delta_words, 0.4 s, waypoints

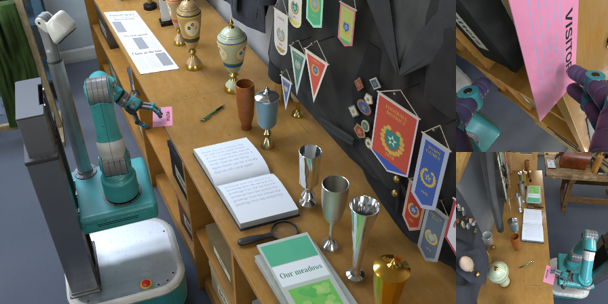R -354 1300 1798, 72 69 -7, 68 -73 -6, 68, tips 0 -45 122, 10 37 123, -10 39 123. Camera 2079, -3 63 77, 100 5 0

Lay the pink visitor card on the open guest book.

R right 13 up 4 near 21 tipnear 1 tipright 9 close 30t500513500i500481500m500481500
